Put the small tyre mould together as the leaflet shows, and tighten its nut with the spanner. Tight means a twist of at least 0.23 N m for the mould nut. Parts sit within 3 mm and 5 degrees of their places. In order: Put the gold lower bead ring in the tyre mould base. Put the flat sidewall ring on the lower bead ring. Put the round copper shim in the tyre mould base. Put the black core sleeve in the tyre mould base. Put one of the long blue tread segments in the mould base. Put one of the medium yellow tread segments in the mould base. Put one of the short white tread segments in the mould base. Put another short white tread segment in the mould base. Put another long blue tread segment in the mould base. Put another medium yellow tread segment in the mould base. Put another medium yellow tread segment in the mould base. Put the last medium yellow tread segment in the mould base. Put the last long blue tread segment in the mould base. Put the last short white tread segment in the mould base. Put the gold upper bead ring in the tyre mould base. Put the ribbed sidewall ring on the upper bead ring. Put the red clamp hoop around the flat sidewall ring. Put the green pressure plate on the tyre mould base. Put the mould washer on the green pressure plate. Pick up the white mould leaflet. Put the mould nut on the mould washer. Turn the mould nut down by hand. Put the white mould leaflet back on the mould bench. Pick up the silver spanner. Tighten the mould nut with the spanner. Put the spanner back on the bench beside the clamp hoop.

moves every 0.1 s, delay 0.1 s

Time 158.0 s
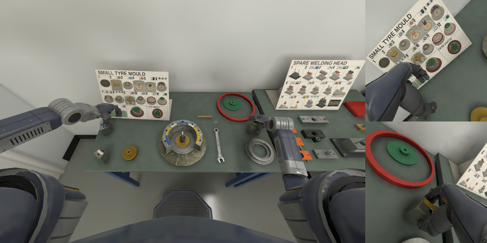C556 R608662348500600500537500593034t515522624i524571625m506571625r490540563l479539557e591618246 L414629339500600500482500402054t515488624i524419625m506418625r490460566l479461560e371549251 E500556

Rr500500497l500500498
Rr500500497l500500498
hold
Rr500501497l500501498
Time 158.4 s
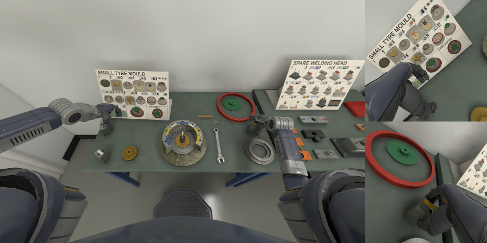C556 R608662348500600500537500593034t515522624i523571625m506571625r490540559l479540554e591618246 L414629339500600500482500402054t515488624i524419625m506418625r490460566l479461560e371549251 E500556

hold
hold
Rr500501499l500501499
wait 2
R501496499r499502499
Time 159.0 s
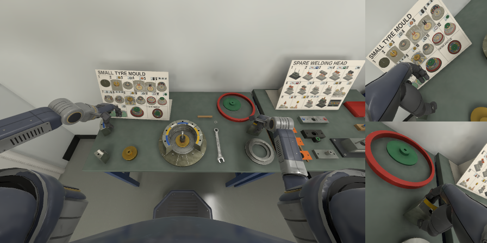C556 R608662348500600500537500593034t515522624i523571625m506571625r490542556l478542551e591618246 L414629339500600500482500402054t515488624i524419625m506418625r490460566l479461560e371549251 E500556

R501489499e505496501
R501478500e508493502
R500469499e510493504
R499466498e511492505
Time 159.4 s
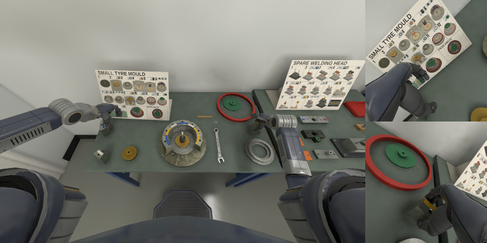C556 R608656348500600500537500593034t516522624i523571625m506570625r489543556l478542551e592617245 L414630339500600500482500402054t515488624i524419625m506418625r490460566l479461560e371549251 E500556

R497464498
R492466497
R484471494
R471477489500502500500
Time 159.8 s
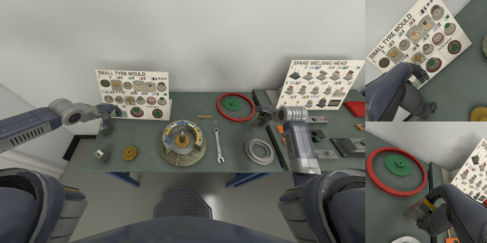C556 R605642347500600500537500593034t516522624i523571625m506570625r489543556l478542551e596614247 L414630339500600500482500402054t515488624i524419625m506418625r490460566l479461560e371549251 E500556

R458482485500503500500e491507500
R449490482499502500500e486510498
R445496480499502500500e480513498
R444499480500502500500t504544480m499479491e478514499
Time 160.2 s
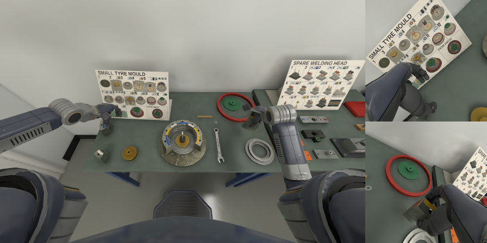C556 R586636340500600500540500592034t516522624i523571625m506570625r489543556l478542551e592617246 L414630339500600500482500402054t515488624i524419625m506418625r490460566l479461560e371549251 E500556

R444499480500502500500e478512501
R444499480499502500500e479510504
R444499480499502500500e480508507
R444499479500502501500e482507510
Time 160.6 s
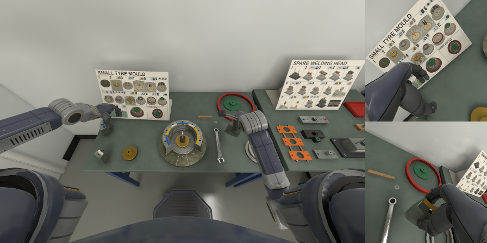C556 R561636332501600500543499590034t516522624i523571625m505570625r489543556l478542551e581623246 L414630339500600500482500402054t515488624i524419625m506418625r490460566l479461560e371549251 E500556

R444499479500502501500e483506514
R445499480499502500500e484503520
R446499480500502500500t503544480e485500526
R447500480500502500500e485498532
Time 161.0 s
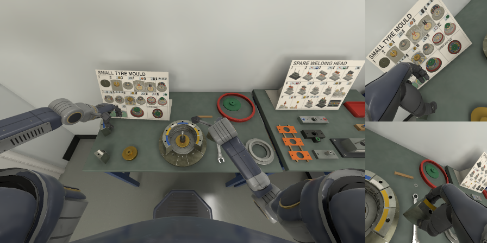C556 R536636324500600500547499589034t516522624i523571625m505570625r489543556l478542551e573625252 L414630339500600500482500402054t515488624i524419625m506418625r490460566l479461560e372549251 E500556

R449499481500502500500
R459498485500502501500e478498524
R472498490e473504503
R479499491e469508488
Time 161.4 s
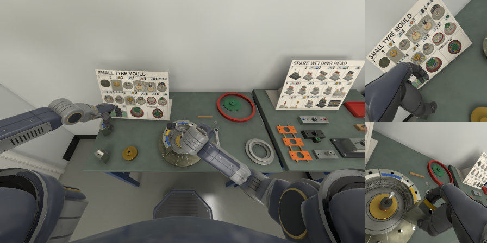C556 R516636317500600501550499587034t515522624i523571625m505570625r489543556l478542551e565624264 L414630339500600500482500402054t515488624i524419625m506418625r490460566l479461560e372549251 E500556

R480499491500500500500e469508485
R480499491e471505486
R480499492500501500500e474503488
R479499492e475501490
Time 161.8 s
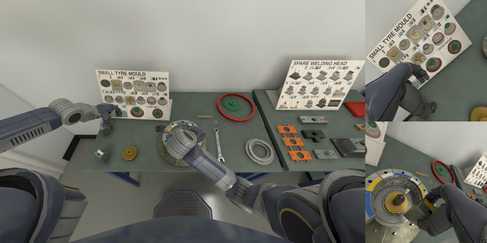C556 R507636313501600500550499586034t515522624i523571625m505571625r489543556l478542551e552627258 L414630339500600500482500402054t515488624i524419625m506418625r490460566l479461560e372549251 E500556

R478500491e476501490
R478500491500501501500e477500491
R477500491e478498493
R473507489500501500500e481497495
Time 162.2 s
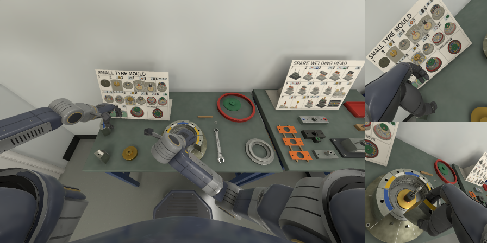C556 R497636310500600500552500586034t515522624i523571625m505571625r489543556l478542551e541628254 L414630339500600500482500402054t515488624i524419625m506418625r490460566l479461560e372549251 E500556

R467519487500501500500e485498499
R473526489
R486529494500501501500
R496520497
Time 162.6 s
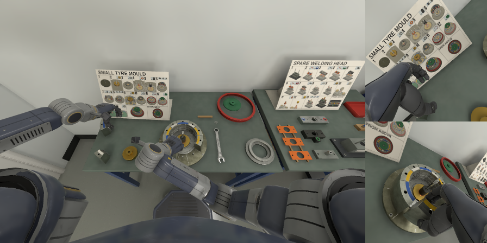C556 R485648306501600500553500585034t515522624i523571625m505571625r489543556l478542551e536627252 L414630339500600500482500402054t515488624i524419625m506418625r490460566l479461560e372549251 E500556

R500507498
Rt503544481
hold
hold
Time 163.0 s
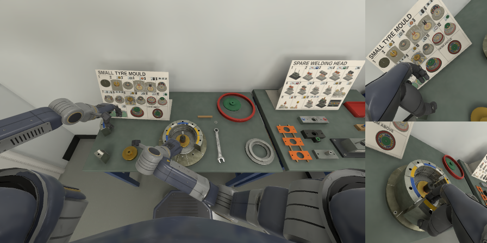C556 R484650306500600500553500585034t514522624i523571625m505571625r489543556l478542551e536627251 L414630339500600500482500402054t515488624i524419625m506418625r490460566l479461560e372549251 E500556

hold
R502498499
hold
R502497499
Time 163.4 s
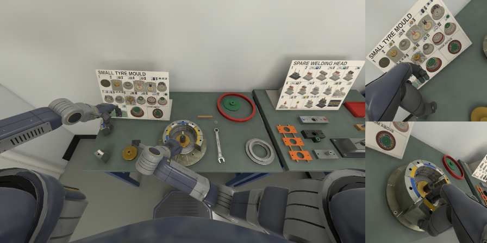C556 R484650306500600500553500585034t513522624i523571625m505571625r489543556l478542551e536627251 L414630339500600500482500402054t515488624i524419625m506418625r490460566l479461560e372549251 E500556

hold
hold
hold
R504500503499500501500
R506501507
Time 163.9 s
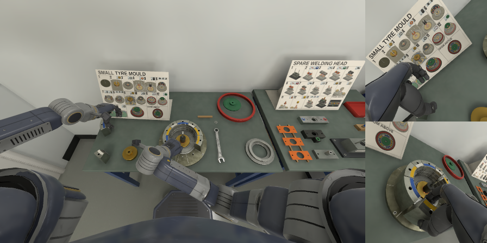C556 R484650306500600500553500585034t513522624i523571625m505571625r489543556l478542551e536627251 L414630339500600500482500402054t515488624i524419625m506418625r490460566l479461560e372549251 E500556

R507501508499500501500
R506501506
R503502503
R501504500
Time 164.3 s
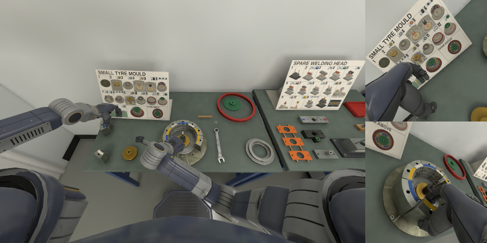C556 R487651309499600498553502585034t513522624i523571625m505571625r489543556l478542551e537627251 L414630339500600500482500402054t515488624i524419625m506418625r490460566l479461560e372549251 E500556

R501508498
R501510498
R501510499
R501508499
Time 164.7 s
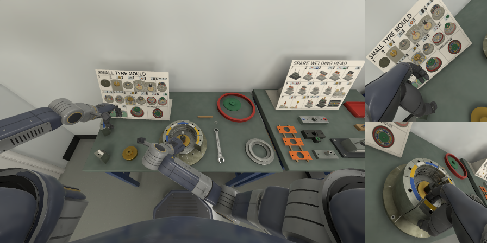C556 R487655309499600498553502585034t513522624i523571625m505571625r489543556l478542551e539628251 L414630339500600500482500402054t515488624i524419625m506418625r490460566l479461560e372549251 E500556

R501504499
hold
Rt505544480m500478492
hold
R501500499t503534488i499483495m500483494 L500499501500498500500t500504500i500496500m500496500
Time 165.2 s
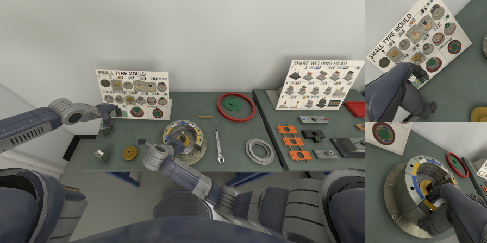C556 R487657309499600498553502585034t513522624i523571625m505571625r489543556l478542551e539628250 L414630339500600500482500402054t515488624i524419625m506418625r490460566l479461560e372549251 E500556

Rt501512498i500494499m500494499 L495499508500488500500t500510500i500490500m500490500
Rt500499500i500501500m500501500 L490500516500478500500
Rt500498500i500502500m500502500 L486501521500471500500
Rt500498500i500503500m500503500 L485500522500468500500e504518522
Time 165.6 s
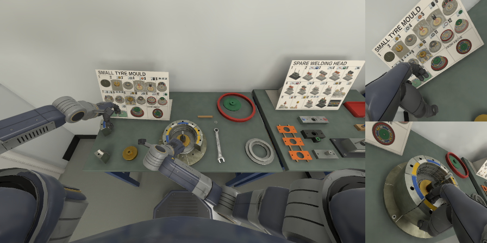C556 R487657309499600498553502585037t513520624i523572625m505572626r489543556l478542551e539628251 L411630343500600500500500400071t515496624i524410625m506410625r490460566l479461560e372553254 E500556

Rt500497500i500504500m500504500 L485500519501467501500e507513527
R501496499t501489499i500511500m500511500r500498504l501498502 L486501517500467501500e509513529
R501486499t501492500i501507500m501507500l501497503 L487502515500468500500e511511530
R501475499t501496500i501503500m501503500r500498507l501498505 L487503513500468501500e512511529
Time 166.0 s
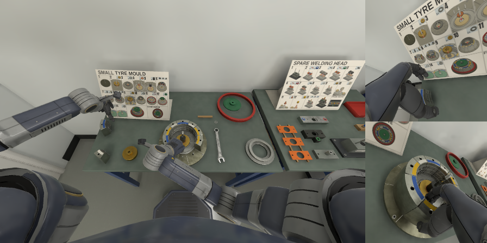C556 R487657309499600498553502585048t513515624i523578626m505578626r490543557l478541552e539628250 L404630353500600500548500412074t515498624i524409625m506409625r490460566l479461560e375560265 E500556

R502470500t501501501r500500504 L484504513500468501500e514509530
R504469501t501502500r500500504l500500503 L481507511500467500500e515510528
R507469504 L479509506500467501500e515512524
R512471507r500500502l500500502 L478512500500468501500e514512520
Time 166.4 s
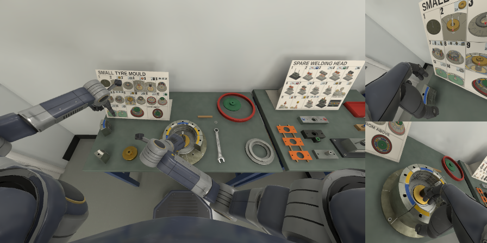C556 R487645310499600498553502585055t515511625i524581626m506581626r490541563l479539557e536627253 L396633359501600500585499447074t515498624i524409625m506409625r490460566l479461560e381564277 E500556

R520473513500496500500 L480515492500468500500e512513515
R529476519500492500500r500499501l501500502 L482516486500468500500e510514510
R538483525500490500500 L484515485500468501500e511514510
R544490530501489500500r500499501 L487514485500469501500e512515511
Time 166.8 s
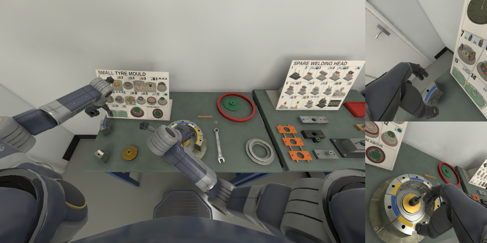C556 R496633316499600498548502588054t515512624i524581626m506581626r490541565l478539559e536626255 L387640356501600500600499494074t515498624i524409625m506409625r490460566l479461560e386570283 E500556

R547494532501489500500 L489516487500478500500e508513505
R548495532501489500500 L489517488500488500500e503509500
R549495529501488499500 L493511493e502506500
R550495525501488499500 L498503497500499501500
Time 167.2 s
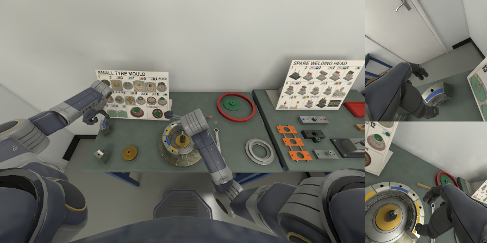C556 R516630330499600498532502595054t515512624i524581626m506581626r490540566l479539560e541627255 L381648350501600500596499529074t515498624i524409625m506409625r490460566l479461560e388575285 E500556

R553495521501488500500
R555496517501488500500
R557497511501489500500
R557498506501489500500
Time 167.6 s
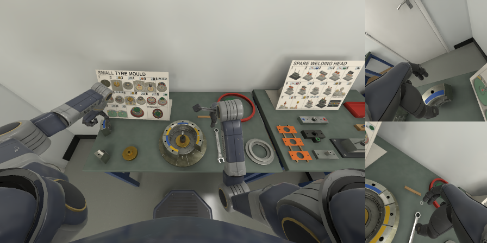C556 R539628340499600499514502599054t515512624i524581626m506581626r490540566l479539560e545627257 L380649350500600500596500530074t515498624i524409625m506409625r490460566l479461560e389576285 E500556

R557499500501489500500
R557500495501489499500
R557500492501488499500
R555501492500488500500
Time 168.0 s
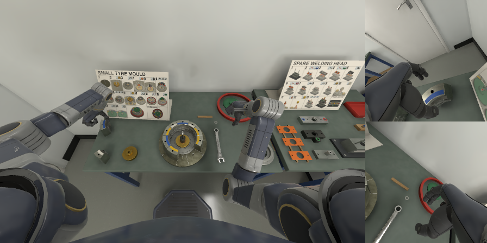C556 R564627341500600500497500600054t515512624i524581626m506581626r490540566l479539560e548627261 L380649350500600500596500529074t515498624i524409625m506409625r490460566l479461560e389576285 E500556

R544505493500491500500
R531507495501495500500 L501499499
R516505497
R505501498500500499500
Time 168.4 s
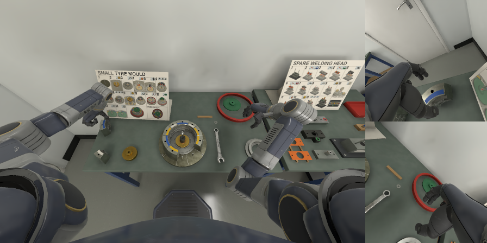C556 R584630338499600500483499599054t515512624i524581626m506581626r490540566l479539560e553625267 L380649350500600500596500529074t515498624i524409625m506409625r490460566l479461560e388576285 E500556

hold
hold
hold
hold
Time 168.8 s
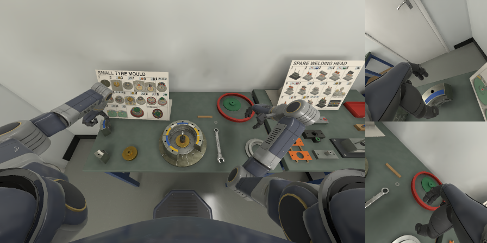C556 R585630338500600500483500599054t515512624i524581626m506581626r490540566l479539560e554625267 L380649350500600500596500529074t515498624i524409625m506409625r490460566l479461560e389576285 E500556

R500500499 L502499499
R500501499 L502499499
L502499499
hold
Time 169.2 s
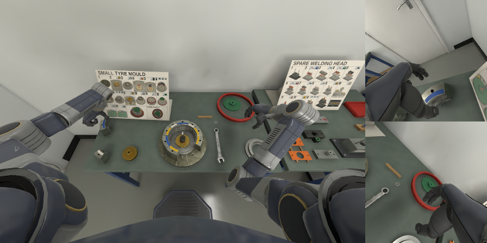C556 R585630338500600500484500599054t515512624i524581626m506581626r490540566l479539560e554625266 L380649350500600500596500529074t515498624i524409625m506409625r490460566l479461560e389576285 E500556

hold
hold
L501510499t500490500i500510500m500509500
L501521498t500486500i500514500m500512500
L501525498t500487500i500513500m500512500
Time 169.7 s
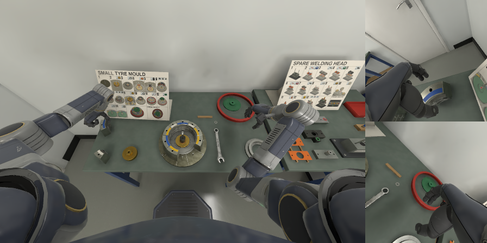C556 R585630338500600500484500599054t515512624i524581626m506581626r490540566l479539560e554625266 L381653350500600500596500529058t515489624i524418625m506416625r490460566l479461560e390579285 E500556

L501523499t500489500i500512500m500512500
L501518499t500491500i500512500m500512500
L500512498t500491500i500511500m500512500
L501507499t501495499i499503499m500502499
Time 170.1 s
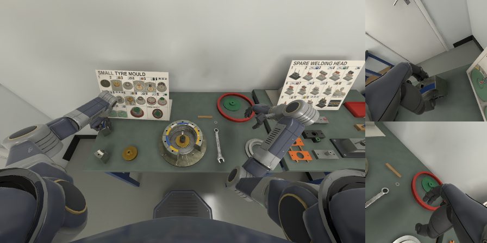C556 R585630338500600500484500599054t515512624i524581626m506581626r490540566l479539560e554625266 L381661350499600500596501529039t515481625i525428626m506427626r490460566l479461560e392583286 E500556

Lt502475493i498510497m499509496r500500498l500500498
Lt504460485i497518494m499516493r500500497
L502500499500500499500t505457482i497522493m499520492r500500497l501500497
R500499499 Lt505457482i497525493m499523492r500500497
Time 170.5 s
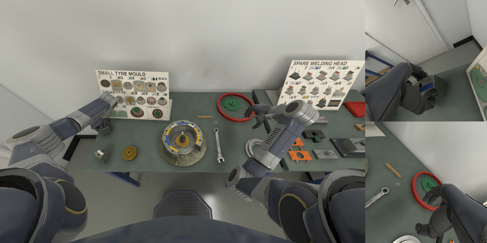C556 R585630339500600500484500599054t515512624i524581626m506581626r490540566l479539560e554625266 L381662350499600499596501529035t515477624i524428625m506428625r490460563l479461557e393584286 E500556

Li497525492m499523491r500500497l501500498
Lr500500497l500500498
Lr500500497l500500498
hold
Lr500499497l500499498
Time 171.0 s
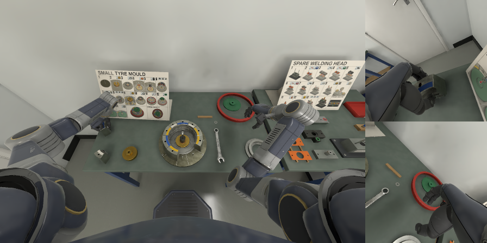C556 R584630338500600500484500599054t515512624i524581626m506581626r490540566l479539560e554625266 L381662350499600500596501529035t515477624i523428625m505428625r491460560l479461554e393584286 E500556

hold
hold
Lt504459482r499499499l500499499
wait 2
L502495498r500499499l500499499e498495501
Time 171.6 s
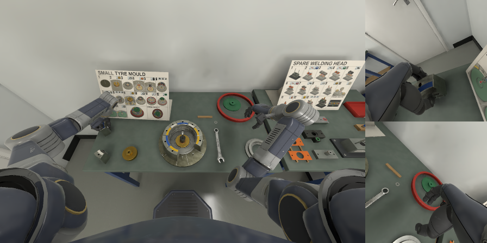C556 R584630338500600500484500599054t515512624i524581626m506581626r490540566l479539560e554625266 L381662350499600500596501529034t515477624i523428625m505428625r490458557l478459552e393584286 E500556

L502489498e495491499
L500477499
L500466499
L500461499
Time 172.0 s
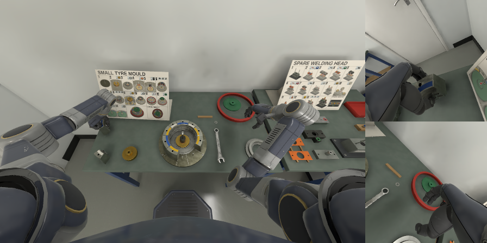C556 R585630338500600500484500599054t515512624i524581626m506581626r490540566l479539560e554625266 L381656350500600500596500529034t515477624i522428625m505428625r490458556l478458551e391580285 E500556

L500461499
L501463499t503459483r500499500e494482501
L502464499e495481502
L504464498e496483502
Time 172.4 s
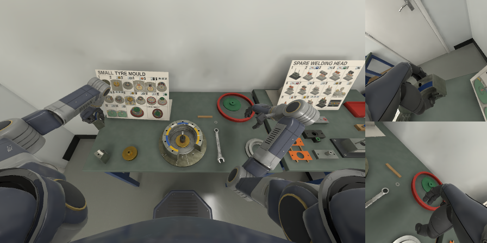C556 R585630338500600500484500599054t515512624i524581626m506581626r490540566l479539560e554625266 L381640350500600500596500529034t515477624i522428625m505428625r490457556l478458551e387573284 E500556

L508466498500501500500e497485501
L513469499500504500500e498486501
L517473499500509500500e497487499
L522479499500519500500e495488496
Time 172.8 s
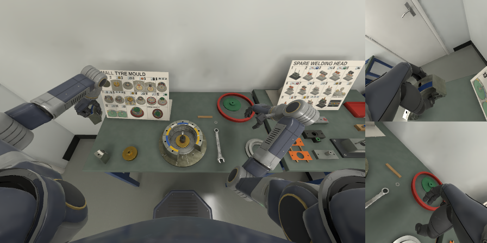C556 R585630338500600500484500599054t515512624i524581626m506581626r490540566l479539560e554625266 L385627350500600500597500525034t514477624i522428625m505428625r490457556l478458551e385567284 E500556

L526484498500528500500e493489492
L530489498500532500500e492492489
L533494498500532500500e493493490
L536497498500532501500e495494493
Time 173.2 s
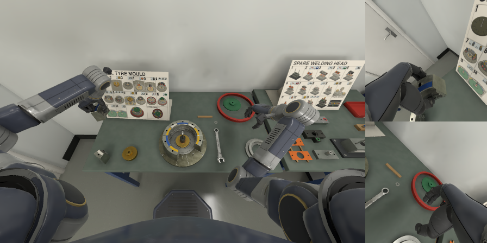C556 R585630338500600500484500599054t515512624i524581626m506581626r490540566l479539560e554625266 L397621350500600500598500482034t514477624i522428625m505428625r490457556l478458551e382562280 E500556

L537497499501532501500e496495494
L538498499500532500500e496497494
L538497498500532500500e497497495
L538497497501532500500e497496495
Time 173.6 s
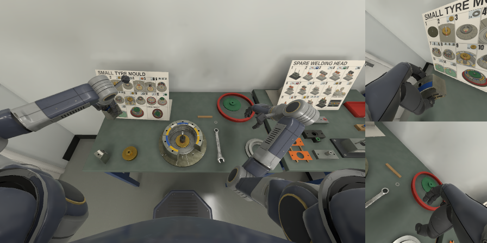C556 R585630338500600500484500599054t515512624i524581626m506581626r490540566l479539560e554625266 L413621349499600500578501437034t514477624i522428625m505428625r490457556l478458551e380560277 E500556

L537498496501532499500e497494495
Re499500503 L537498495500532499500e497496495
L537497493500532500500t503459483e498497496
L537497492501532500500e499497497
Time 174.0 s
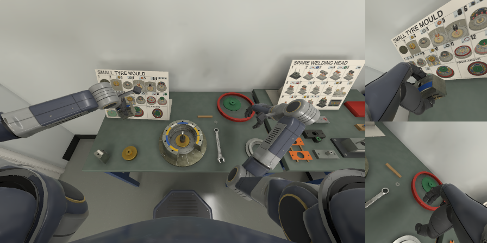C556 R584630338500600500483500599054t515512624i524581626m506581626r490540566l479539560e553625267 L432621348499600501532501405034t514477624i522428625m505428625r490457556l478458551e378557274 E500556

L537498490501532499500e500497498
L536498489500532499500e499493499
L535498488500532500500e501490503
Re500499502 L534498488501532499500e502490503
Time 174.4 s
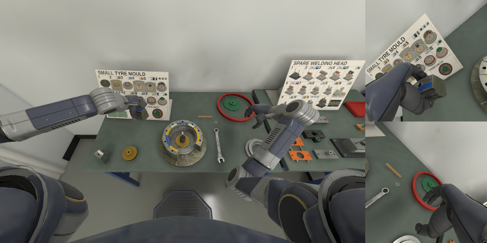C556 R584630338500600500483500599054t515512624i524581626m506581626r490540566l479539560e553625267 L446621344500600501489501401034t513477624i522428625m505428625r490457556l478458551e378556273 E500556

L533498487501532499500e503488505
L531497486500532499500
L531497485500533499500
L531497485501532499500
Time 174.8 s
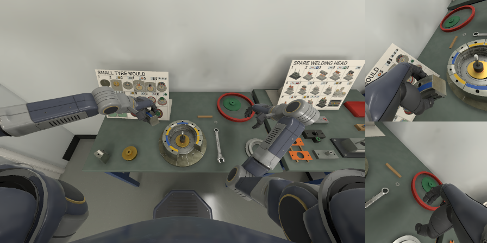C556 R584630338500600500484500599054t515512624i524581626m506581626r490540566l479539560e553625267 L460621338501600502442502419034t512477624i522428625m505428625r490457556l478458551e379550276 E500556

L531498484500532499500
L531498483500532500500
L531498482501532500500
L531498480500533499500e514520520
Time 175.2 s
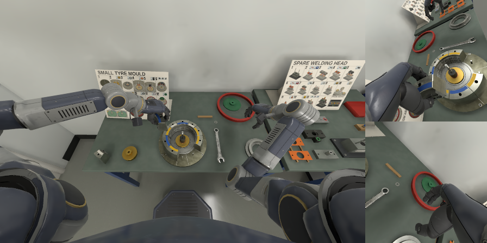C556 R584630338500600500484500599054t515512624i524581626m506581626r490540566l479539560e553625267 L474621332502600501410502456034t512477624i522428625m505428625r490457556l478458551e383552282 E500556

L532498479500533499500
L532498479500533499500
L531498479500532500500e527515527
L531498479500532500500e531511528
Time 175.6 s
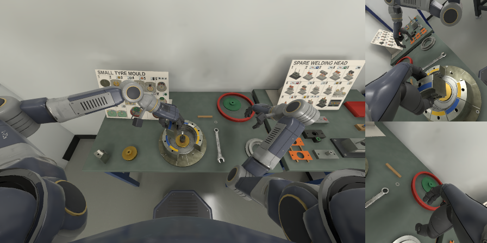C556 R584630338500600500484500599054t515512624i524581626m506581626r490540566l479539560e553625267 L488621323504600499400504505034t512477624i522428625m505427625r490457556l478458551e390561292 E500556

L531498479500532499500t506460483i499525492m500524490e535509528
L530500479500532499500e539509527
L528501481500532500500e542508525
L524505483500532500500e544508522
